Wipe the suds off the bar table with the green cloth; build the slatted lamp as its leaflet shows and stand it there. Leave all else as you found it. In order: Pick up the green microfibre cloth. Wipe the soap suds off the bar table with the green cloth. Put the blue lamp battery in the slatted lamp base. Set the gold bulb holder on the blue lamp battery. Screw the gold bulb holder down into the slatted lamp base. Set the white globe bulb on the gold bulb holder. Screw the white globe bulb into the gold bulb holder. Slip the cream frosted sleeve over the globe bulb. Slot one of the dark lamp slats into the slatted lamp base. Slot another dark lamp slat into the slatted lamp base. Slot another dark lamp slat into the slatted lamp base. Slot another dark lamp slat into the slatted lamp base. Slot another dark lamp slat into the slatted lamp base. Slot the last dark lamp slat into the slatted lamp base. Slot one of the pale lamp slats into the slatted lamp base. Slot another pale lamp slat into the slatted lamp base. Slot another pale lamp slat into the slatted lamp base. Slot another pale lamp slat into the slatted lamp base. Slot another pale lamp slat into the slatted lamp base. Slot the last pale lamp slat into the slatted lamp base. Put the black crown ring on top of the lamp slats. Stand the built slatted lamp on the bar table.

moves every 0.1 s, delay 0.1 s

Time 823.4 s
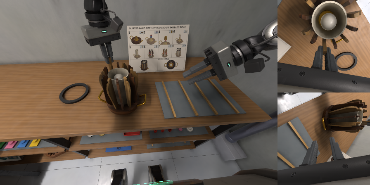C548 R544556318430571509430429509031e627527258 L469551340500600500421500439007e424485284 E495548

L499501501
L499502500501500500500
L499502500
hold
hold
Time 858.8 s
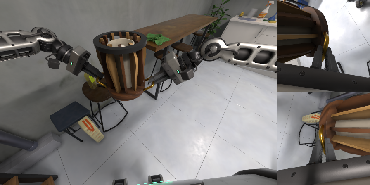C548 R512566325426567509434426508009e616527280 L459567332573567490433574508009e388520276 E495548

B500500438
B500500442
B500500446
B500500450
R500498499 B500500454
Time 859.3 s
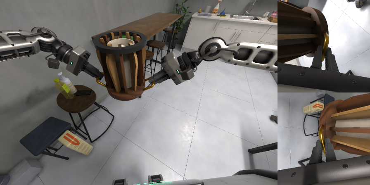C548 R512566325426567509434426508009e616527281 L459567332573567490433574508009e388520275 E495548

B500500459
B500500464
B500500468
B500500473
R500497499 L499497499 B500500478
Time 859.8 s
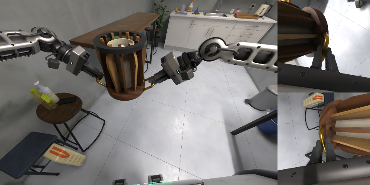C548 R512566325426567509434426508009e615527283 L458567332573567490433574508009e387520273 E495548

B500500483
R499497499 L498498498 B500500487
B500500492
B501500496
B508500490
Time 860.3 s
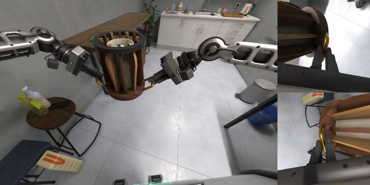C548 R512566325426567509433426508009e614527283 L458567332573567490433574508009e386520272 E495548

B519500476
R502499502 L501498502 B530499459
B540498446
B547497437
R502498499 L501498500 B551497432
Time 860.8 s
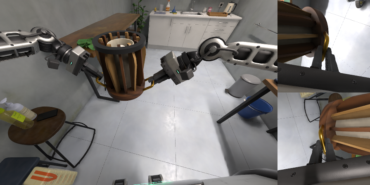C548 R512566325426567509433426508009e615527283 L458566332573567490433574509009e387520273 E495548

B552497430
B550497432
B546497437
B540497446
B531498458
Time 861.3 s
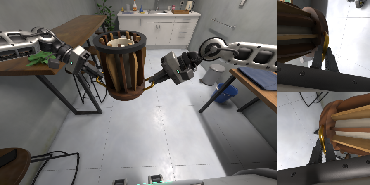C548 R512566325426567509434426508009e615527282 L459567332573567490433574508009e387520273 E495548

R500497498 B520499473
L498496497 B508500488
R498497497 L497496496 B503500498
R499497497 B505500501
B512500501
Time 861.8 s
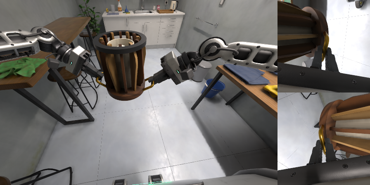C548 R512566325426567509434426507009e614528284 L458566332573567491433574509009e386520273 E495548

B518500500
B524500500
B529500500
B534500500
B538500499
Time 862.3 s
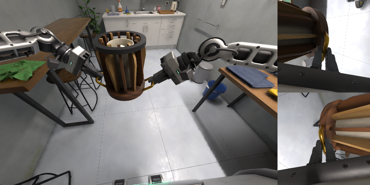C548 R512566325426567509434426508009e614527285 L458566332573567490433574509009e386520275 E495548

B543500499
B547500500
B551501500
B555500500
B558500500
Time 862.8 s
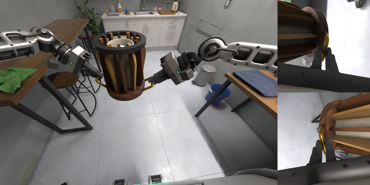C548 R512566325426567509434426508009e614527286 L458566332573567490433574508009e386520276 E495548

R501498500 B561500500
B564500500
B567500500
B569500500
B571500500
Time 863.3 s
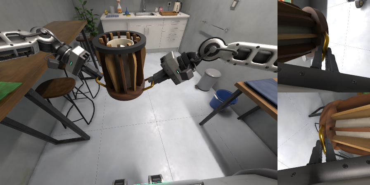C548 R512566325426567509434426508009e614527283 L458566332573567490433574508009e387520273 E495548

B572500500
B573500499
B574500499
B575500500
B574500500
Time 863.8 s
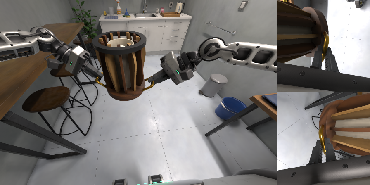C548 R512566325426567509434426508009e614527283 L458566332573567490433574508009e387520273 E495548

B573500500
B572500500
B571500500
B570500500
B568500500
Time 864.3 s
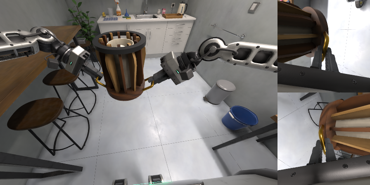C548 R512566325426567509434426508009e614527283 L458566332573567490433574508009e387520272 E495548

B565500499
B562500499
B559500500
B556500500
B552500500
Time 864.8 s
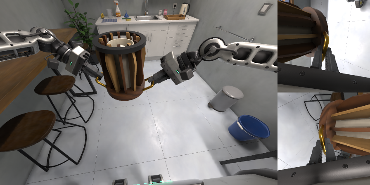C548 R512566325426567509434426508009e614527286 L458567332573567490433574508009e386520275 E495548

B548500500
B544500500
B539500500
B534500500
B529500500
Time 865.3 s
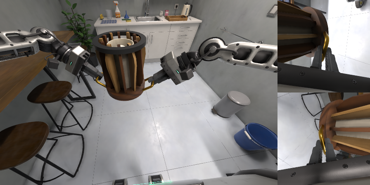C548 R512566325426567509434426508009e614527283 L458567332573567490433574508009e387520272 E495548

B525500500
B520500500
B514500500
B508500500
hold
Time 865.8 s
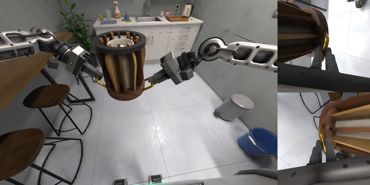C548 R512567325426567509433426508009e614527283 L458567332573567490433574508009e387520272 E495548

hold
hold
hold
hold
hold
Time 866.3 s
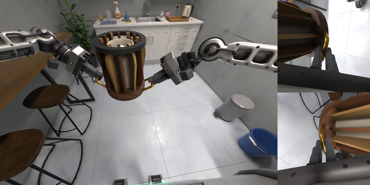C548 R512566325426567509434426508009e614527283 L458566332573567490433574508009e387520273 E495548

B509500500
B525500500
B540500500
B549500500
B549500499
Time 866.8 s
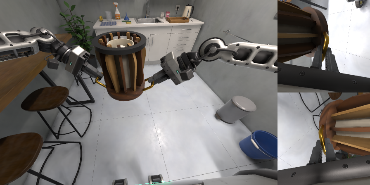C548 R512566325426567509433426507009e614527286 L458566332573567491433574509009e386520275 E495548

B542500499
B527500500
B511500501
B501500504
B501500509
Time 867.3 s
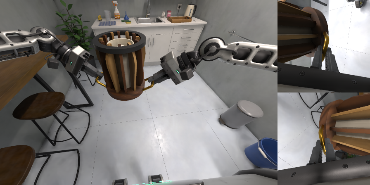C548 R512567325426567509433426508009e614527283 L458567332573567490433574508009e386520272 E495548

B504500516
B508500524
B511500530
B514500536
R500498499 L499498499 B516501542
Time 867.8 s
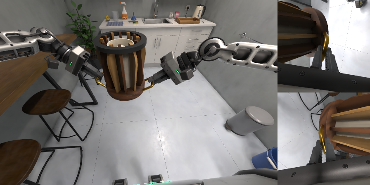C548 R512566325426567509434426508009e614527283 L458566332573567490433574508009e386520273 E495548

B517501548
L498498499 B519501553
R500497499 B520501558
B522501562
B523501567
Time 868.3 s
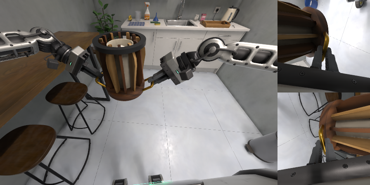C548 R512566325426567509433426508009e614527283 L458567332573567490433574508009e386520272 E495548

B525502571
B526502574
B527502577
R500498499 L499498499 B528502580
B529502582
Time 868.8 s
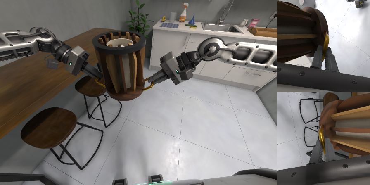C548 R512566325426567509433426508009e614527283 L458567332573567491433574508009e386520272 E495548

B529502583
B529502584
L499497498 B530503585
B530503585
B529502584
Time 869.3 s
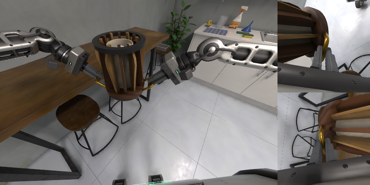C548 R511567325426567509433426508009e614527284 L458567332573567491433574508009e386520272 E495548

B529502582
B528502580
B527502579
B527502576
B526502573
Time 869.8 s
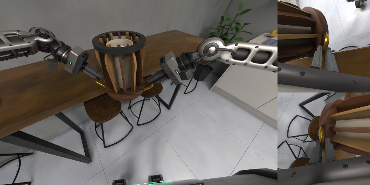C548 R511567325426567509433426508009e612527288 L458567332573567491433574508009e385520270 E495548

B524501569
L500497499 B522501565
B521501560
B520501555
R501497499 B518501550
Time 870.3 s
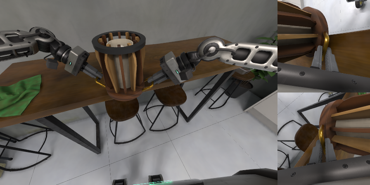C548 R511567325426567509433426508009e613527287 L458567332573567491433574508009e385520271 E495548

B516501545
B513501539
L500498499 B511500533
R502497499 L501498499 B509500526
B507500520
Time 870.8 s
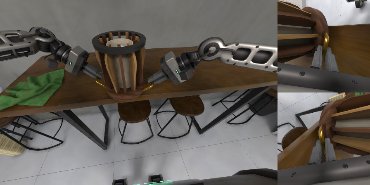C548 R512566325426567509433426508009e614527285 L458567332573567490433574508009e386520272 E495548

B505500514
L500497499
R501498499
hold
hold
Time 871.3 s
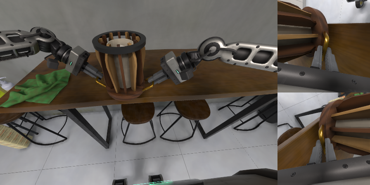C548 R512566325426567509433426508009e614527283 L458567332573567490433574508009e387520273 E495548

hold
B502500500
B511500500
B525500500
B535500500
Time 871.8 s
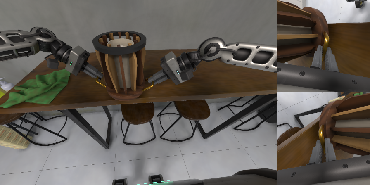C548 R512566325426567509434426507009e614528284 L458566332573567491433574509009e386520273 E495548

B535500500
B523500500
hold
hold
hold
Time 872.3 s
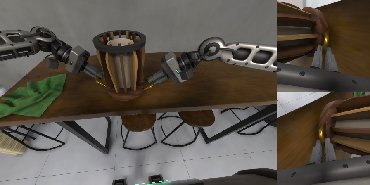C548 R512567325426567509434426508009e614527283 L458567332573567490433574508009e387520272 E495548

hold
hold
hold
hold
hold
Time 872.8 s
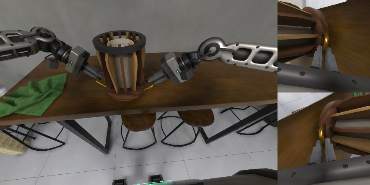C548 R512567325426567509434426508009e614527283 L458567332573567490433574508009e387520273 E495548

hold
R500498502 L500498502
R500497504 L500498505
R500497509 L500498509
R501497513 L500497513
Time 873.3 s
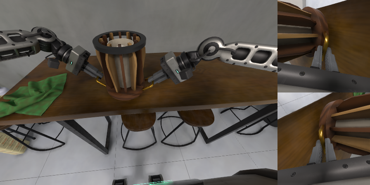C548 R512567326426567509433426508009e614528284 L458567333573567490433574509009e387520274 E495548

R501498518 L500498518
R501500521 L500499521
R501502524 L499501523
R502503525 L499502525
R502504525 L499504525
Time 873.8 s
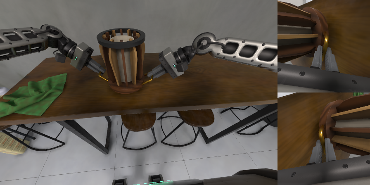C548 R512568338426567508434426507009e609529290 L458568345573567490433574509009e396522283 E495548

R502505523 L498505523
R501506519 L498506519
R501505515 L499506515
R501503510 L500505510
R501501506 L500503506
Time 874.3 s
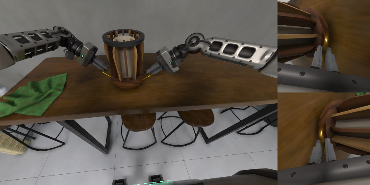C548 R512572349426567508433426507009e604532294 L458572356573567490433574509009e406527290 E495548

R500499502
L499498500
hold
R501497500
hold
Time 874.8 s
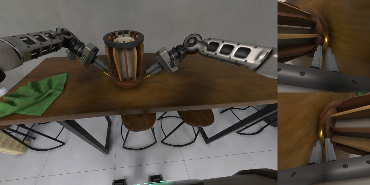C548 R511573350426567509433426507009e603532294 L458573357573567490433574509009e407527291 E495548

hold
R501499499 L500499499
R501500499 L500500499
R501501499 L500501499
R501500500 L500501500
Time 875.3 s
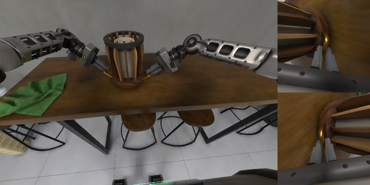C548 R512573350426567509433426507009e603533294 L458574357573567490433574509009e407527291 E495548

R500500499 L500501500
R500500499 L499500499
R500500499500501501500 L499500499
R500500499 L500500499
R500501499
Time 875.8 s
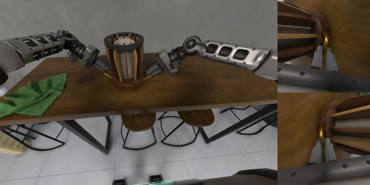C548 R511575350426567509434426508009e603533295 L458575357573567490433574509009e408528291 E495548

R500501499 L499501498
R500502499 L499502498
R500498499 L499498499
hold
hold
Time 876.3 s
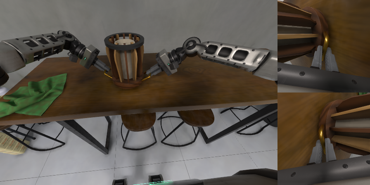C548 R512575350426566509434425508009e603534294 L458575357574567490433574508009e407528291 E495548

hold
hold
hold
R500499498 L499499498
hold
L500499498
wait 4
R500500499 L500500498
R499503499500500499519 L500502498500500500519
hold
R500502499500500500500
hold
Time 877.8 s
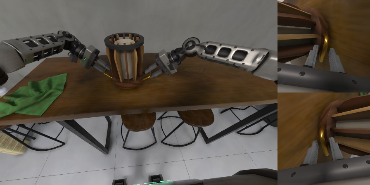C548 R511575350426567509433426508028e603534295 L458575357574567490434574508028e407529292 E495548

hold
hold
R501499500
R503497500 L497497500
R506494499 L494494501
R509491499 L490490502
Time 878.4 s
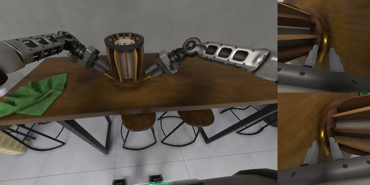C548 R512575350426567509434426508028e604533294 L457575357574567490433574508028e407528291 E495548

R512488499500500500507 L488488502500500500507
R516485498 L484485502
R519482497500500500514 L481483501500500500514
R522480492 L479481498
R524480487500500500515 L479479493500500500515
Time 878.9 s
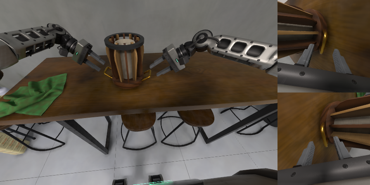C548 R519568349426567509434426508049e608531290 L450568358574567490433574508050e407526291 E495548

R525480479 L480479484
R523481471500499500515 L483481475500500501515
R521484465 L486484469
R518487462499500500515 L490487466500500500515
R515491462 L494490465
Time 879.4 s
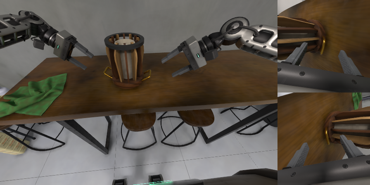C548 R533557334426567509434426507093e621528273 L439557346573568491433573508093e390520277 E495548

R511494465500500500515 L497493467500501499515
R507496473 L498496473e484496477
R504497481 L499498481
R502498490 L500499490499500500500
R501499497
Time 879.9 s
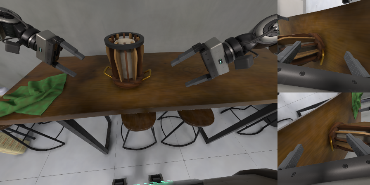C548 R538554319426567510434426508109e626528261 L438554332573567491433574509110e382518266 E495548

hold
hold
hold
hold
L499501501
R500500501
